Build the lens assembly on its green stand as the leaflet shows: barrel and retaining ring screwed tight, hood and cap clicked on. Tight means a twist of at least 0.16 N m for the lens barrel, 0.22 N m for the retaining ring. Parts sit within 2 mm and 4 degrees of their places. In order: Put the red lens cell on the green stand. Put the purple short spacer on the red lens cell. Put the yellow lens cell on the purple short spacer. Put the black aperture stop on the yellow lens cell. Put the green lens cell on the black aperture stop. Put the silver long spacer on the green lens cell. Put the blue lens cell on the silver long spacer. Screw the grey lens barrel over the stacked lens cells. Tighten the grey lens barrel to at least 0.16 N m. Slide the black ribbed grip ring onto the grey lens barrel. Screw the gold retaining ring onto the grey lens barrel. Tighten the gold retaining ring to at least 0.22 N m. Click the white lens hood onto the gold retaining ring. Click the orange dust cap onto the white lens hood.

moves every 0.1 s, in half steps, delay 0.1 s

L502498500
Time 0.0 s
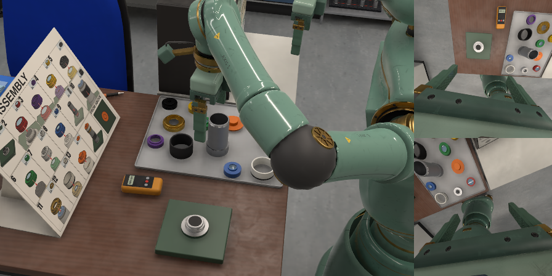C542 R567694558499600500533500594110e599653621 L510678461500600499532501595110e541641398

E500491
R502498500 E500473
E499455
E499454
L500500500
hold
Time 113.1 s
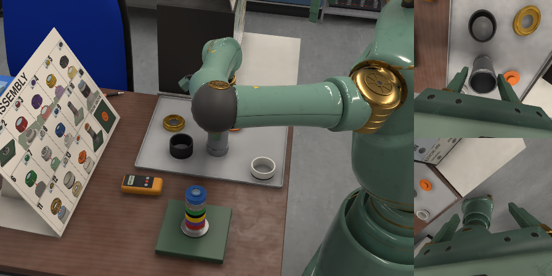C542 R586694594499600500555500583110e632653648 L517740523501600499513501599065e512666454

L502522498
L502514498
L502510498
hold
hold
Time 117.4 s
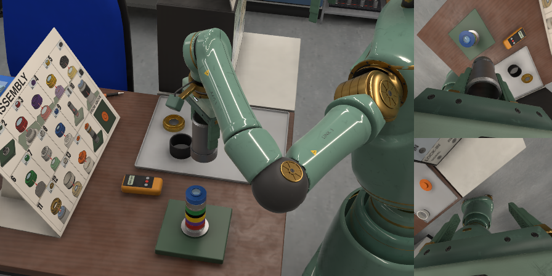C542 R586694594499600500555500583110e632653648 L507703471501600501442500581051e541675410

L485506427498472502500e536524475
L491518441498478502500e533518479
L493524459498486500500e524514485
L496522481e517506489
L499514494
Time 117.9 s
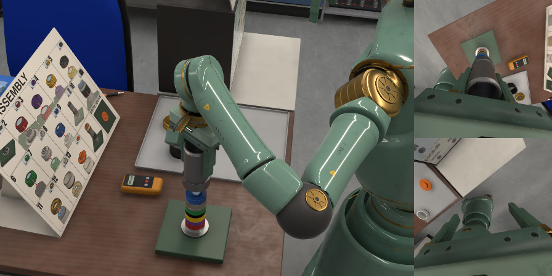C542 R586694594499600500555500583110e632654648 L503707456501600500427501568051e549680406

hold
L502500498
L500500500
hold
hold
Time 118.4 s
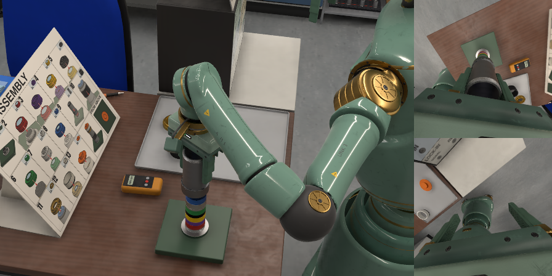C542 R586694594499600500555500583110e632654648 L503709456501600500427501568051e549680405

L502502500
L502506500
L502508500
L502510500
L502508500e506494493
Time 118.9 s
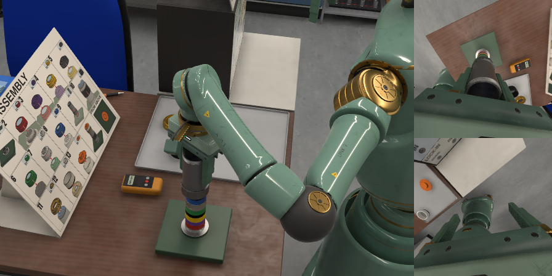C542 R586694594499600500555500583110e632654648 L503711456501600500427501568051e550680405

L502506498
hold
hold
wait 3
L502502500
L500504500e503494495
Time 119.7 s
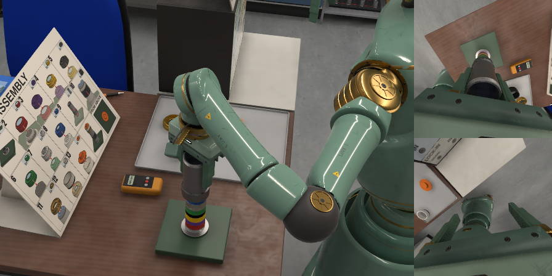C542 R586694594499600500555500583110e632654648 L504712456501600500427501568051e551679405

L500502498
L502502498
L502504500
L500504500
L500504500
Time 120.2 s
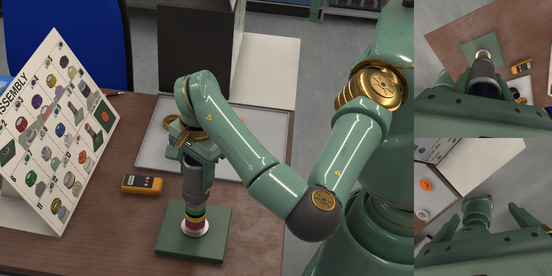C542 R586694594499600500555500583110e632654648 L504714456501600500427501568051e551679404

L500504500
L502504500
L502502498
L502502498
L502504500
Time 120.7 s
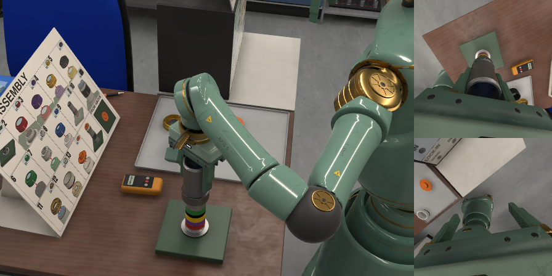C542 R586694594499600500555500583110e632654648 L504715456501600500427501568051e552679404

L500504500
L500504500
L500504500
hold
L500502498
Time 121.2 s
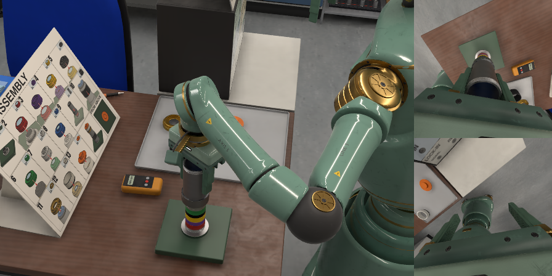C542 R586694594499600500555500583110e632654648 L504717456501600500427501568051e552679404

L500504498
L502504500
L502504500
hold
hold
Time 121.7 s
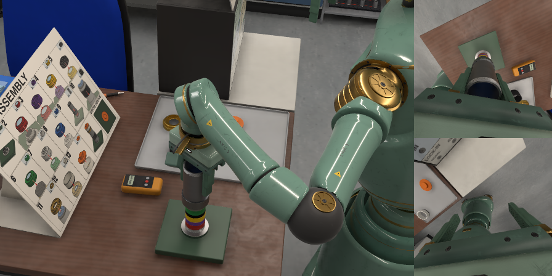C542 R586694594499600500555500583110e632654648 L504718456501600500427501568051e552679404

hold
L500500500
L500506500
L502510500
L502510500
L502508500
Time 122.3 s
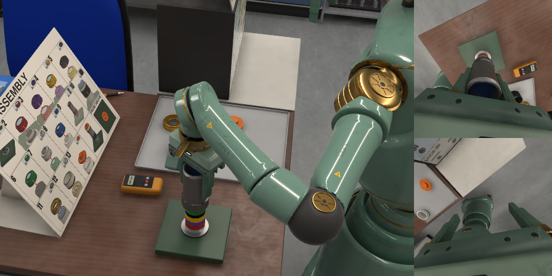C542 R586694594499600500555500583110e632654648 L504720456501600500427501568051e552680404

L500508500
L500510500
L502508500
L502508500
L502510500
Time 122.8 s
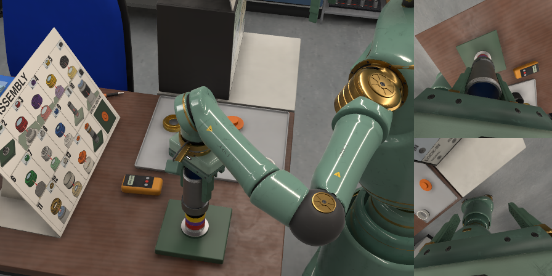C542 R586694594499600500555500583110e632654648 L504723456501600500427501568051e553680404

L502510500
L500508500
L500508500
L500510498
L500510498
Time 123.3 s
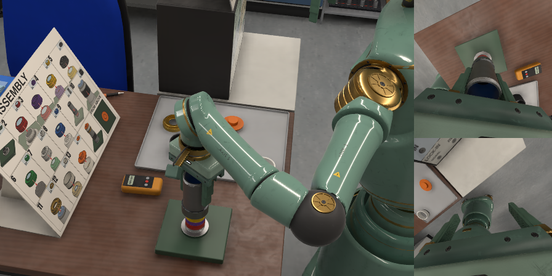C542 R586694594499600500555500583110e632654648 L504726456501600500427501568051e553680403

L500510500
L500508500
L500508500
L502510498
L502510498
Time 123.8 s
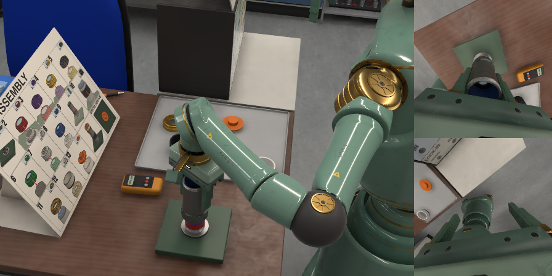C542 R586694594499600500555500583110e632654648 L504730456501600500427501568051e553681403

L502510500
L500510500
L500508500
L500508498e502510500
Re502494498 L500510498
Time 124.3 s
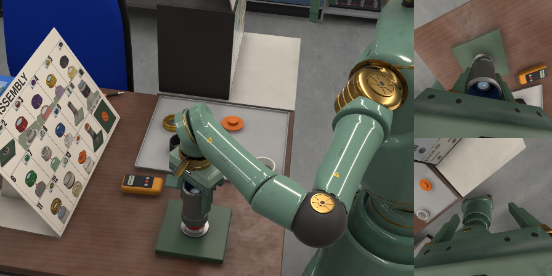C542 R586694594499600500555500583110e632654648 L504733456501600500427501568051e554681403

L500510500
L500506500
L500504500
L500502500
L502502500
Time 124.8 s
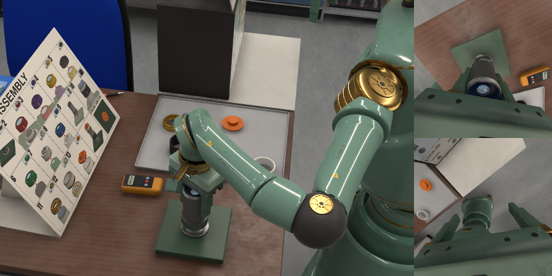C542 R586694594499600500555500583110e632653648 L504735456501600500427501568051e554682403

L502502498
L502502498
L500502500
L500504500
L502504500
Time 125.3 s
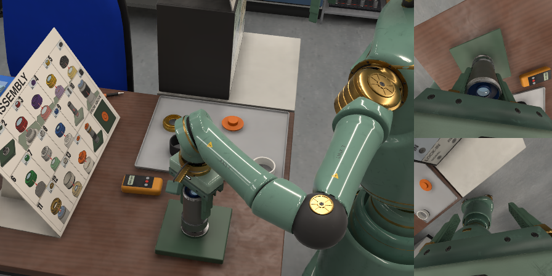C542 R586694594499600500555500583110e632653648 L504737456501600500427501568051e554682403

L502502500
L500502500
L500502500
L502502500
L502502500
